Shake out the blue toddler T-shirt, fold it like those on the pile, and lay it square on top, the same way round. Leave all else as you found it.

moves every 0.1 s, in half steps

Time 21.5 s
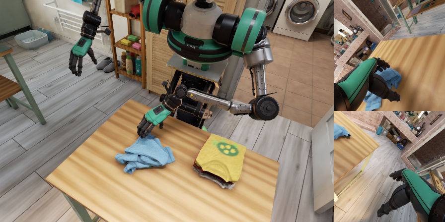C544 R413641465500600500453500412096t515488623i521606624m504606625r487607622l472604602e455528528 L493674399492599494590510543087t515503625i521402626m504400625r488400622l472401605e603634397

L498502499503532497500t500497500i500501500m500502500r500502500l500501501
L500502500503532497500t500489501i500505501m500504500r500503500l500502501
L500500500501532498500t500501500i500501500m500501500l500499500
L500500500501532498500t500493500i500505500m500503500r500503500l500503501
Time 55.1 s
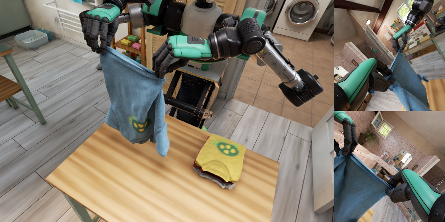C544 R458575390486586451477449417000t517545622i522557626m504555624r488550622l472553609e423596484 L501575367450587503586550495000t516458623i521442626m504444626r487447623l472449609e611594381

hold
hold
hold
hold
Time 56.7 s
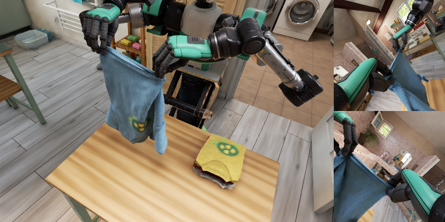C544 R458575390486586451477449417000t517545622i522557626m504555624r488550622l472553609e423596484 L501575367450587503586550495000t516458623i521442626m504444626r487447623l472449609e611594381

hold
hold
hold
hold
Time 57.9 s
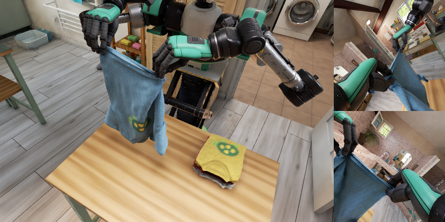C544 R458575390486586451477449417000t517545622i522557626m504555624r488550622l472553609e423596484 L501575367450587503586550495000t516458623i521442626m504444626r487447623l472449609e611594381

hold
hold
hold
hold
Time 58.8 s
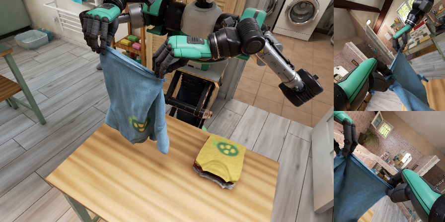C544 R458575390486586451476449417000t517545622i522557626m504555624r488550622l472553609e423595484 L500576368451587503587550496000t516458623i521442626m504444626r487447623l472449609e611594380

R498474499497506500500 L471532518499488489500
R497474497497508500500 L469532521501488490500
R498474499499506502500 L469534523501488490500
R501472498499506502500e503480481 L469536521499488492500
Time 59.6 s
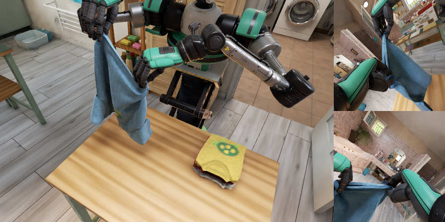C544 R457564389480585450469447421000t517545622i522557626m504555624r488550622l472553609e424589477 L487591375463593497593537509000t516458623i521442626m504444626r488450622l472449609e602594378

R502480501497504500500 L483524514t501483493i499513495m500506497r500500499l500497500
L496510505500496497500t500498499i500504498m500499499r500493499l500493500
Lt499508501i500497499m500495499r500490500l500490500
Lt499509501i500496499m500495499r500491499
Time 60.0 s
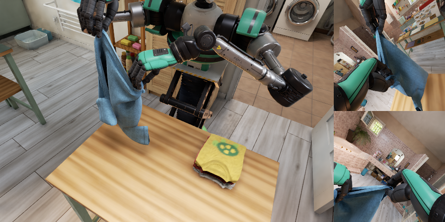C544 R457562389479584450467446423000t517545622i522557626m504555624r488550622l472553609e424588476 L485593377466594496593535512004t515461624i521442625m504441626r487443622l472443609e601593378

Lt499509501i500496500r500494499l500494500
L500502500m500498499r500496499
Lt500501500
Lt501502500i500498500m500498500r500498500l500496500
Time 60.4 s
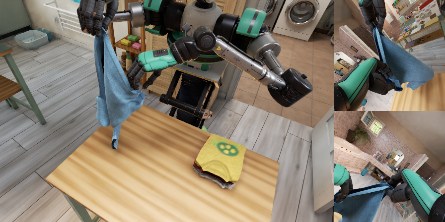C544 R457562389479584450468446423000t517545622i522557626m504555624r488550622l472553609e424588476 L485594377466594496593534512016t515469625i521438625m504438625r487436621l472437609e601593378

Lt500506500i500494500m500494501r500495501l500492500
Lt500506500i500494500
Lm500496500
hold
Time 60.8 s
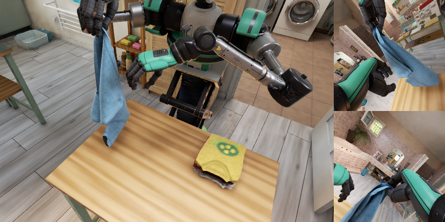C544 R457562389479584450468446423000t517545622i522557626m504555624r488550622l472553609e424588476 L485594377466594496593534512027t515474624i521432625m504432626r487432622l472429609e601593378

hold
Lt500502500i500498500m500498500r500498500l500498500
Lt500507500i500493500m500493500r500493500l500493500
hold
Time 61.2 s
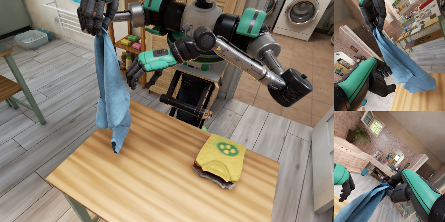C544 R457562389479584450468446423000t517545622i522557626m504555624r488550622l472553609e424588476 L485594377466594496593534512032t515477624i521430625m504430625r487429622l472427609e601593378

hold
hold
hold
Lt501502500i500498500m500498500r500498500l500498500
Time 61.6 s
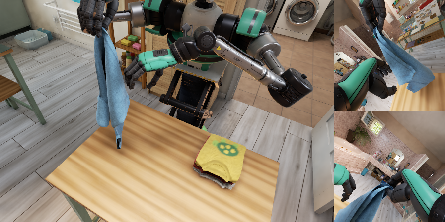C544 R457562389479584450468446423000t517545622i522557626m504555624r488550622l472553609e424588476 L485594377466594496593534512041t514481624i521425625m504425625r487425622l472422609e601593378

Lt501507500i500493500m500493500r500493500l500493500
Li500493500
Ll501496500
Ll501499500
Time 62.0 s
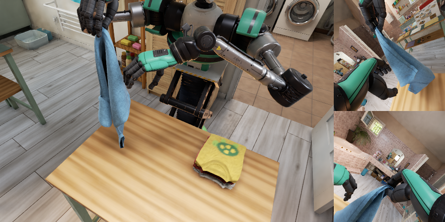C544 R457562389479584450468446423000t517545622i522557626m504555624r488550622l472553609e424588476 L485594377466594496593534512054t515488624i521418625m504418625r487418622l472416609e601593378

hold
Lt500502500i500498500m500498500r500498500l500498500
Lt500508500i500493500m500493500r500492500l500493499
hold
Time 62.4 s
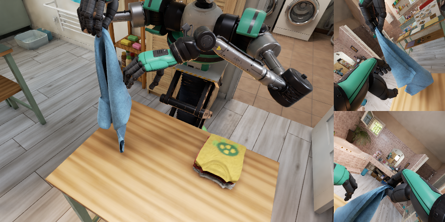C544 R457562389479584450468446423000t517545622i522557626m504555624r488550622l472553609e424588476 L485594377466594496593534512059t515490624i521416626m504416625r487415622l473413609e601593378

hold
Lt500502500l500499500
hold
L506498500
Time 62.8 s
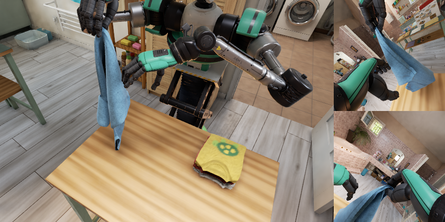C544 R457562389479584450468446423000t517545622i522557626m504555624r488550622l472553609e424588476 L485594377466594496593534512070t515496624i521411625m504411625r487410622l473408608e601593378

L526488491500494503500
L551478484499488504500
L565472480499484504500
L564472481502482504500t500499500r500501500l500501500
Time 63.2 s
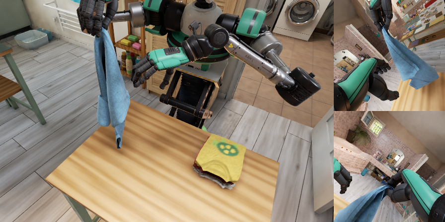C544 R457562389479584450468446423000t517545622i522557626m504555624r488550622l472553609e424588476 L494590374464593493591536519070t515496624i521411625m504411625r487410622l473408608e609592380

L550482482511480509500i500501500
L536496486521478513500t500498500m500501500r500502500l500501501
L532504485525476517500t500495500i500502500m500502500
L532506485525476517500t500498500l500502501
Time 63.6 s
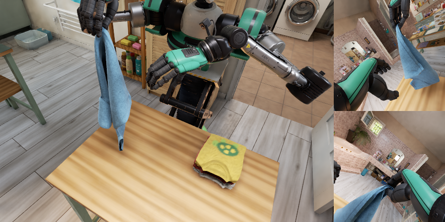C544 R457562389479584450468446423000t517545622i522557626m504555624r488550622l472553609e424588476 L502588371457590498583541537067t515494624i521412625m504412625r487412622l473409609e619593383

L532506485525478517500t500495500i500503500r500502500
L532504485528478516500t500489500i500507500m500504500r500502500l500501500
L532504485528476516500t500498500i500501500m500501500
L531504482527476515500t500494500i500504500m500503500r500502500l500501500
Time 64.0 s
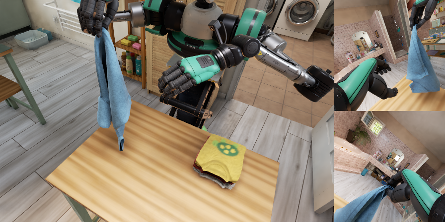C544 R457562389479584450468446423000t517545622i522557626m504555624r488550622l472553609e424588476 L508589368446584506570541558054t515486625i521417625m504415625r487413622l473412609e629595388

L532506485525476517500t500505500i500498500m500501500
L530506486524478515500
L519504493515486510500
hold
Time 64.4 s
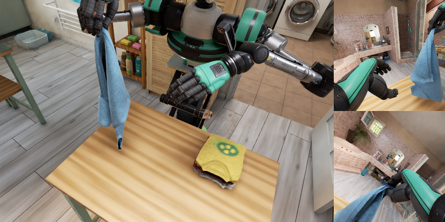C544 R457562389479584450468446423000t517545622i522557626m504555624r488550622l472553609e424588476 L514590366436576510557537573059t515490625i521416625m504416625r487415622l473413609e637594394

L500500500
hold
hold
hold
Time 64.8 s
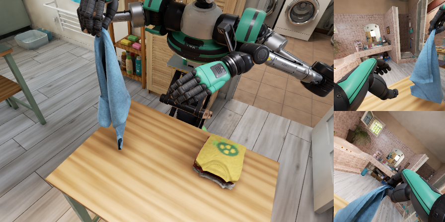C544 R457562389479584450468446423000t517545622i522557626m504555624r488550622l472553609e424588476 L514590365436576510557537574060t515490625i521416625m504416625r487415622l473413609e637594394

hold
hold
hold
hold
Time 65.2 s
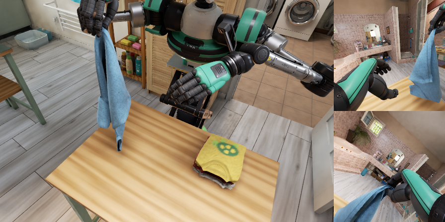C544 R457562389479584450468446423000t517545622i522557626m504555624r488550622l472553609e424588476 L514590366436576510557537573060t515490625i521416625m504416625r487415622l473413609e637594394

hold
hold
hold
hold
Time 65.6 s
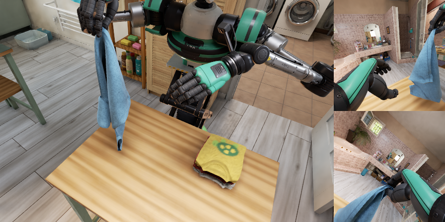C544 R457562389479584450468446423000t517545622i522557626m504555624r488550622l472553609e424588476 L514590366436576510557537573060t515490625i521416625m504416625r487415622l473413609e637594394

hold
hold
hold
hold
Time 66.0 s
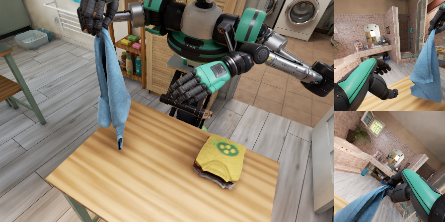C544 R457562389479584450468446423000t517545622i522557626m504555624r488550622l472553609e424588476 L514590366436576510557537573060t515490625i521416625m504416625r487415622l473413609e637594394

hold
hold
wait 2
R504498495503512497500
R506498490505522491500
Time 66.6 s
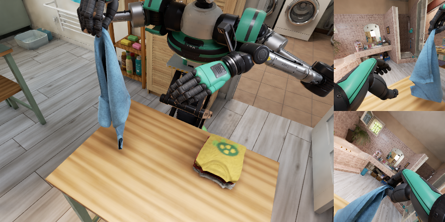C544 R457562389478584451465446423000t517545622i522557626m504555624r488550622l472553609e425587474 L514590366436576510557537573060t515490625i521416625m504416625r487415622l473413609e637594394

R509498484508528488500
R509500484509528489500
R509500484509528489500
R507500485508526488500e523464464
